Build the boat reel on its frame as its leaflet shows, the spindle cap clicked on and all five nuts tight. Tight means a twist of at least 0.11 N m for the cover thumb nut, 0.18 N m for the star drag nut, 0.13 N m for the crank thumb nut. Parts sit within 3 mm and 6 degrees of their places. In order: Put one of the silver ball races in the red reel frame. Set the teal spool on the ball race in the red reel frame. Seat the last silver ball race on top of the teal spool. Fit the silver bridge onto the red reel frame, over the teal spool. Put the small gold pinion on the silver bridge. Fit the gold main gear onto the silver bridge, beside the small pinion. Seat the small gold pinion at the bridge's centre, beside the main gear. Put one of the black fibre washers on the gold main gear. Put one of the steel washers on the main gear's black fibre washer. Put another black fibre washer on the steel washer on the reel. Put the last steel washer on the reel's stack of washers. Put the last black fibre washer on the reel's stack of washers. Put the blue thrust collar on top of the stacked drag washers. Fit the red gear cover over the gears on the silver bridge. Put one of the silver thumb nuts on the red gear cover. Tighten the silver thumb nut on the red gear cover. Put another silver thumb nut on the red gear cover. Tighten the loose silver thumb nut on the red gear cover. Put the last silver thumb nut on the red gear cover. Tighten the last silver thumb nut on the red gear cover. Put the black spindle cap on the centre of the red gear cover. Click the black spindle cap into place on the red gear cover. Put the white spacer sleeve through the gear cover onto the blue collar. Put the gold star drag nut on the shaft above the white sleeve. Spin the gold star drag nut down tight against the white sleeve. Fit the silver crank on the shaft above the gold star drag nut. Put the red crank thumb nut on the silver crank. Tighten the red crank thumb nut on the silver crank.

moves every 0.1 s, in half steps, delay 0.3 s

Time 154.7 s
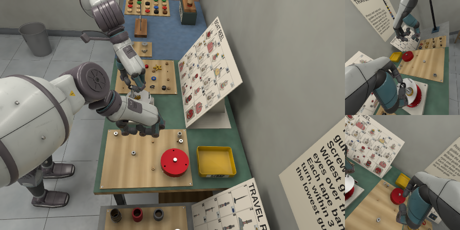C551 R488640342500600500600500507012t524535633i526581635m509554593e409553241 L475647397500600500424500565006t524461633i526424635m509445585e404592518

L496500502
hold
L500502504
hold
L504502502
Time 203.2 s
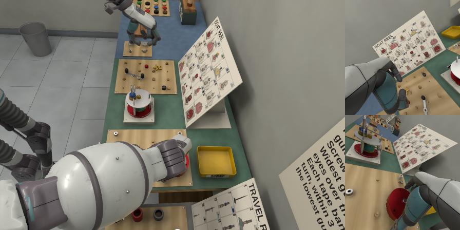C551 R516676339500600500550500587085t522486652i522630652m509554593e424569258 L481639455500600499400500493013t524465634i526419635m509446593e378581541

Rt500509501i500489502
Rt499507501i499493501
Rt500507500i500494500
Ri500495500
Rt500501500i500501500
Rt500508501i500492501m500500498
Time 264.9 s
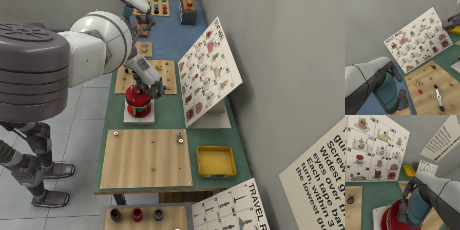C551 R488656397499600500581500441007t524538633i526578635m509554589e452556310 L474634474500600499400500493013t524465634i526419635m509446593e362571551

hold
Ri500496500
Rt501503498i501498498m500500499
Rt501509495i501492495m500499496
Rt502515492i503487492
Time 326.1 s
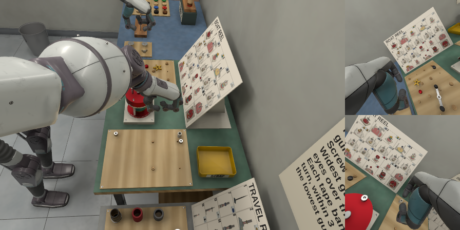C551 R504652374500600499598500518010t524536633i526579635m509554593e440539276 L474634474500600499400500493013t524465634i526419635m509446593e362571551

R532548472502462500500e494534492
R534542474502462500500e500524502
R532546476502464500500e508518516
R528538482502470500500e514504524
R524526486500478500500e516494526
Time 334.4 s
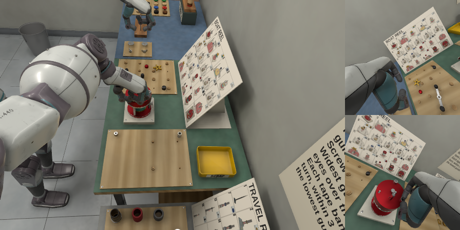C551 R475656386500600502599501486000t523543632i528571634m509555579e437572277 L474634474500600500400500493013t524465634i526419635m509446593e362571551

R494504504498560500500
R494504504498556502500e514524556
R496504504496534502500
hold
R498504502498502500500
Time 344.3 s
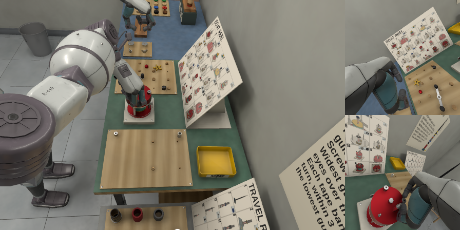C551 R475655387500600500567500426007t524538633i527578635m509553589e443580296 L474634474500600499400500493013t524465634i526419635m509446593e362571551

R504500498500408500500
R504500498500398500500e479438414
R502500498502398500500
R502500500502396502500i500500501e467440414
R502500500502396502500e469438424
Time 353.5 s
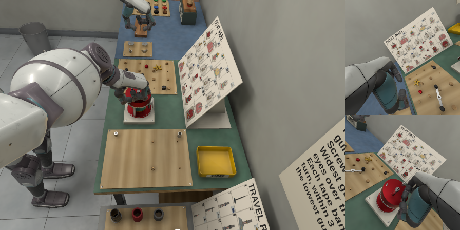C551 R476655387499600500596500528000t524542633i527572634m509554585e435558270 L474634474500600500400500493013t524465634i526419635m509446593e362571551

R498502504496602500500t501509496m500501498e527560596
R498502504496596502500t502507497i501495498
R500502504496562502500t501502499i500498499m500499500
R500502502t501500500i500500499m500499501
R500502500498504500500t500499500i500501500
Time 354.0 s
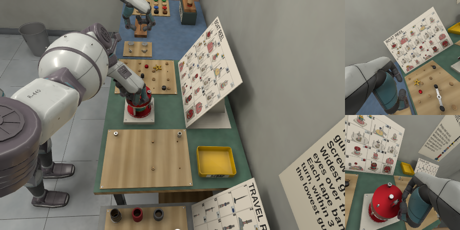C551 R475655388500600501580501439001t523542633i527572635m509555580e442574289 L474634474500600500400500493013t524465634i526419635m509446593e362571551

hold
Rt501499500i500501500
Rt501497500i500503500
Rt501496500
hold
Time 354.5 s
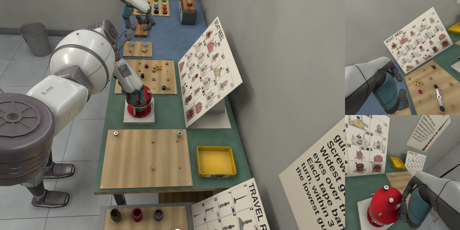C551 R475655388500600500567500426003t523540633i527574635m509554581e443580296 L474634474500600500400500493013t524465634i526419635m509446593e362571551

Rt500499500
R502500500500494500500t500501500e504488498
R504500500500460500500m500500502e500466472
R504500500500422500500i500501500m500500503
R502498496500402500500i499502501m500500505e483438416
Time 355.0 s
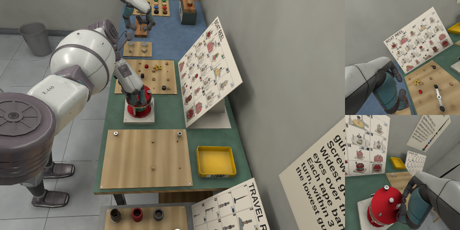C551 R475655388500600500567500426008t524537633i527576635m509554581e443580296 L474634474500600499400500493013t524465634i526419635m509446593e362571551

R500500496500396500500m500500507
R502500498502396500500e469442410
R504500500502396500500
R504500502504396502500e469438430
R502500502504404502500i500499501m499501504
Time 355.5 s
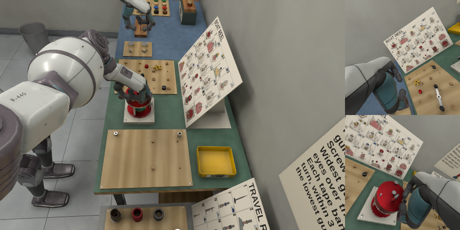C551 R476655388500600498600500492007t524538633i526578635m509554587e441568282 L474634474500600499400500493013t524465634i526419635m509446593e362571551

R502498500504440500500i500496501
R502500498504478500500t500501500
Rt500503499i500499499m500500501
R500500500502500502500t501509497i501495497m500500498
Rt502516493i503488493m500499496
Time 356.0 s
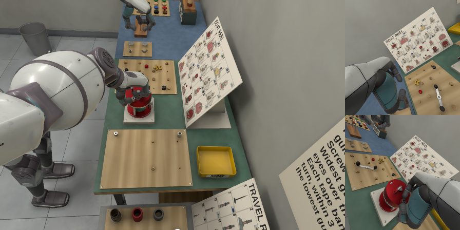C551 R476655388501600499579500561007t524537633i526576635m508555592e435553269 L474634474500600499400500493013t524465634i526419635m509446593e362571551

Rt502521490i503484491
Rm500500496
R502498502500506500500t503520491i503484492m501500496
R500500500500542502500t502519491i503485492m501500496e504524514
R500500500500580502500t502518492i503486493m500500496
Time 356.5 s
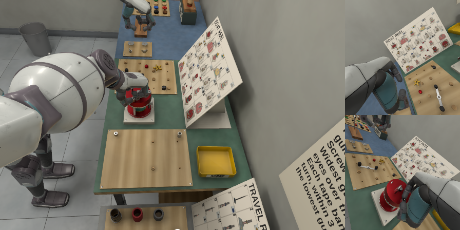C551 R476656388500600500579500561001t524542632i527572633m508554589e435553268 L474634474500600500400500493013t524465634i526419635m509446593e362571551

R498502500500598500500t502515492i503488493m500500496e524560554
R498502502498602500500t502513493i502490494m500500496
R498502504498604500500t502512494i501491495m500500496e535558588
R498502504498604502500t502511495i500492496m500501497
R498502504498604502500t502511495e525558596
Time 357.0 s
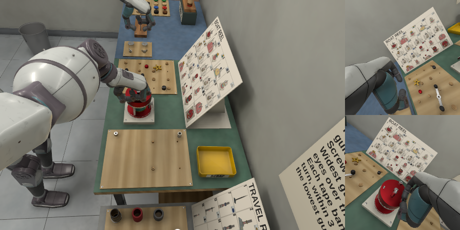C551 R476655387500600501600500510001t524542633i529572634m509554583e436562273 L474634474500600500400500493013t524465634i526419635m509446593e362571551

R498502504496596502500t502508497i501494498
R500502504494562500500t501503499i501498499
R500502502496524500500t500499500i501500500m500499501
hold
Ri500501500
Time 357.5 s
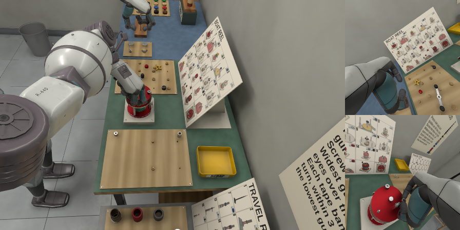C551 R475655388500600501570501429002t523542633i528572634m509555579e442578293 L474634474500600500400500493013t524465634i526419635m509446593e362571551

Rt501499500
Rt500497500i499503500
R502500502i499503500
Rt500498500
Rt501500500i500502500m500500505
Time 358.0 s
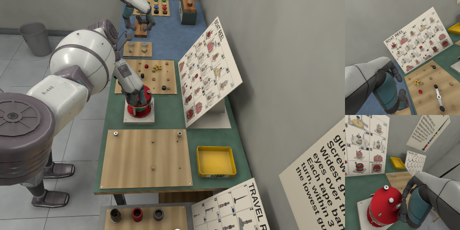C551 R475655388500600500567500426004t523540633i528574634m509554580e443580296 L474634474500600500400500493013t524465634i526419635m509446593e362571551

Ri500502501m500500507
Ri499502501m500500508
Rm500500508
hold
hold
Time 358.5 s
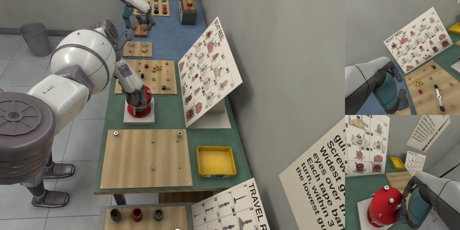C551 R475655388500600500567500426007t524538633i527577635m509554585e443580297 L474634474500600499400500493013t524465634i526419635m509446593e362571551

R502500500500458500500e500470468
R504500498500416500500
R502500496500400500500e483436414
R502500496500398500500
R502500498502396500500e469440412
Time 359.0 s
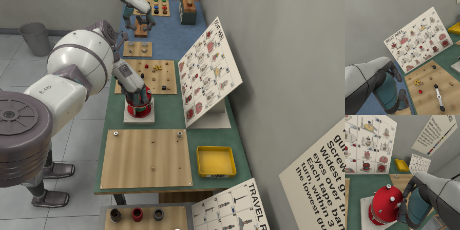C551 R475655388500600500580500440008t524538633i526578635m509554592e443578295 L474635475500600499400500493013t524465634i526419635m509446593e362571551

R502502500502396502500
R502500500502396502500e469438430
R502500500504404502500
R502500500506440500500
R502500498504478500500
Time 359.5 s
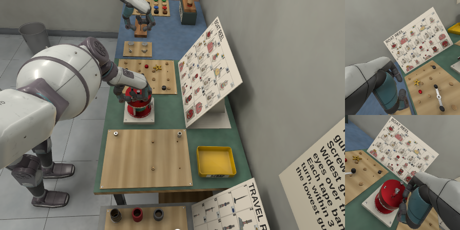C551 R476655388500600498596501529008t524538633i526578635m509554592e437562274 L474634474500600499400500493013t524465634i526419635m509446593e362571551

R500500498502496502500
Rt500502500i500499500m500501501
Rt500505500i501495500
R500500500
Rt500499500i500496500
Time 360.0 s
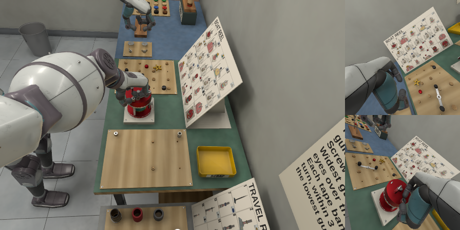C551 R476655388500600499579500561008t524538633i526578635m509554592e435554268 L474634474500600499400500493013t524465634i526419635m509446593e362571551

Rt500503498i500498498m500500499
Rt502511495i502491495m500499496
Rt502519491i503485491
Rt503519491m500500496
R500500502500506500500t503519491i503485492m500500496e504498504
R500500500500540500500t503518492i503486493m500500496e506524514
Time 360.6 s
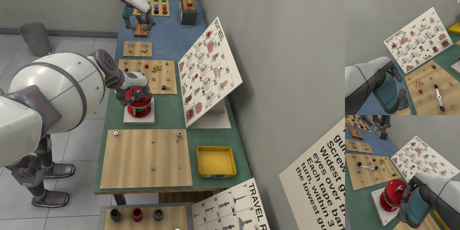C551 R476655388500600500579500561003t524540633i527573634m509555592e434554268 L474634474500600500400500493013t524465634i526419635m509446593e362571551

R498500500500578502500t502517492m500500496
R496502502500600502500t503516493i500487494m500500496e522564554
R496502502498604500500t503514493i500489494m500500496
R498502502498604500500t503512494i500490495m500500496e533556586
R498502502498604500500t503511495i501492496
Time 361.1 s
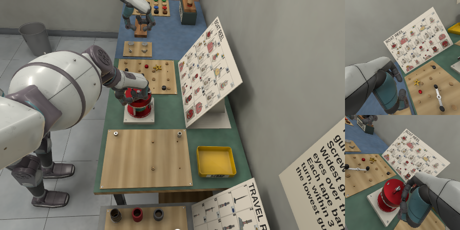C551 R476655387499600500593500537000t523542633i529572634m509554585e435559270 L474634474500600500400500493013t524465634i526419635m509446593e362571551

R498502504496602500500t502510496i501493497m500501498e527560596
R498502504496596502500t502508497i501495498
R498502504496562500500t500503499i500498499m500500501
R500502502496524500500t500499500i500500499
Ri500500499
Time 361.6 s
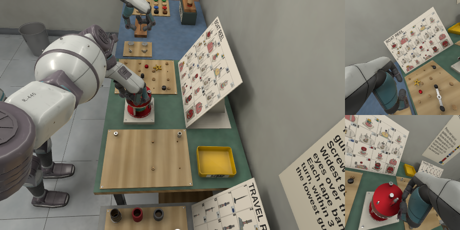C551 R475655387500600502585501447001t524542633i527572634m509555580e441575289 L474634474500600500400500493013t524465634i526419635m509446593e362571551

Rt501499500i500501500
Rt501499500
Rt501497500i500503500
hold
Rt500497500
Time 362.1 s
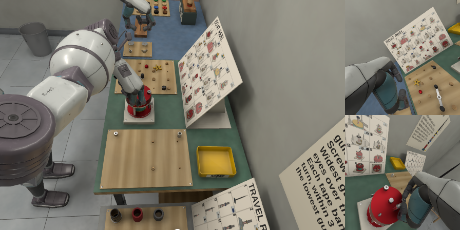C551 R475655388500600500567500426003t523540633i527574634m509555581e442581296 L474634474500600500400500493013t524465634i526419635m509446593e362571551

Rt500498500
R500500500500494500500t500499500
R502500500500458500500t500501500m500499502e500466468
R504500500500420500500i499501501m500499505
R504500496500402500500e483436416
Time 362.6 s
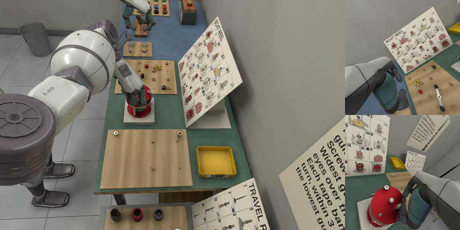C551 R475655388500600500567500426008t524537633i527577634m509555581e443581297 L474634474500600499400500493013t524465634i526419635m509446593e362571551

R502500496502398500500m500500506
R502500498502396500500i500501501m500501505e469440410
R502500500502396502500
R502500502502396502500i500502501e469438430
R502500502504404502500
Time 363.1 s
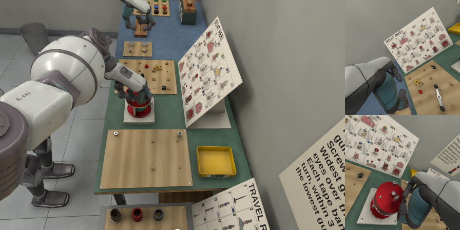C551 R476655388500600499598500482007t524538633i526577635m509553586e440568282 L474634474500600499400500493013t524465634i526419635m509446593e362571551

R502498500506440500500
R502500498504478500500
hold
R500500500502500502500t501502500i500499500m500500503
Rt500505500i500495500
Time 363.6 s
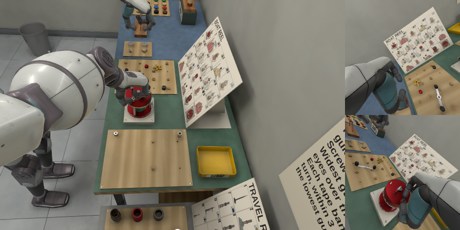C551 R476655388501600499580500560008t524538633i526579635m509554590e435554268 L474634474500600499400500493013t524465634i526419635m509446593e362571551

hold
Rt500499500i500495500
Rt501503498i501498498m500500499
Rt502511495i502492495m500500496
Rt502519491i503486491
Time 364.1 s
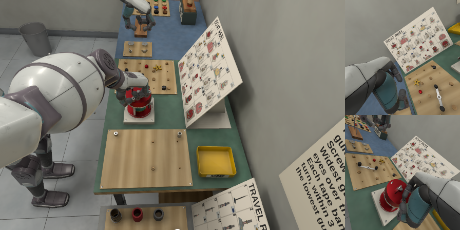C551 R476655388500600500579500561004t524540634i527575635m509554592e434554267 L474634474500600499400500493013t524465634i526419635m509446593e362571551

Rt502519491i502486492m500500496
R502498500500506500500t503519491i503485492m500500496e504498504
R500500500500540500500i503485493m500500496e506524514
R500500500500578500500t503517492i503486493m500500496
R498502500500600502500t503516492i500487493m500500496e522562554
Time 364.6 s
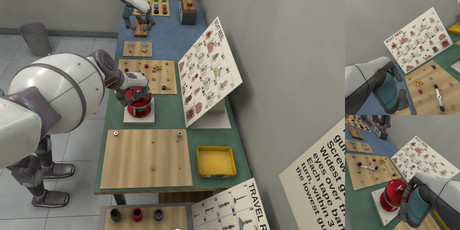C551 R476656388500600500579500561001t524542632i527572634m509554588e434554267 L474634474500600500400500493013t524465634i526419635m509446593e362571551

R498502500498604502500t503515493i500488494m500500496
R498502500496604500500t503513494i500490495m500500496e535556586
R498502500496604500500t503512495i501491496m500501497
R498502502498604500500t504511495i502492496m500501498e525560594
R498502502498596500500t503508496i501494497e523544590
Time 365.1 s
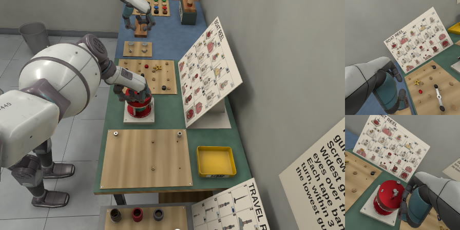C551 R475655388499600501600501491001t523542633i527572634m509555582e438566276 L474634474500600500400500493013t524465634i526419635m509446593e362571551

R498502502496562500500t501503499i501498499m500500501
Rt499500500i499500500m500499501
Rt500499500i500501500
Rt500499500
Ri500501500
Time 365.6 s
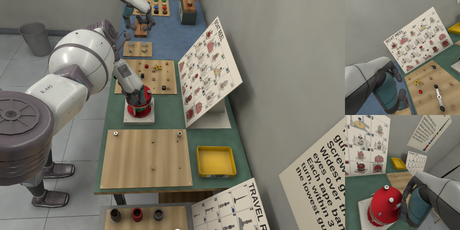C551 R475655388500600501567500426002t523542633i527573634m509555580e443578296 L474634474500600500400500493013t524465634i526419635m509446593e362571551

Rt500497500i499503500
hold
hold
Rt500499500i500501500
Rt500501500
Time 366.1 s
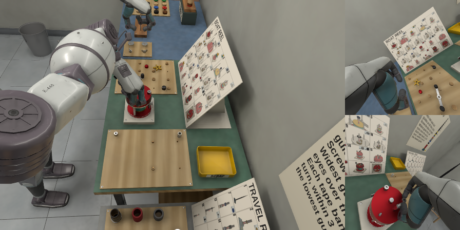C551 R475655388500600500567500426005t522539633i527575634m509555580e443579297 L474634474500600499400500493013t524465634i526419635m509446593e362571551

Rt500501500
Rt501501500i500501500m500499504
Rt501500500m500500507
Ri500501501m500500507
R500500500500494500500
R502500498500458500500e500466470
R504500498500420502500
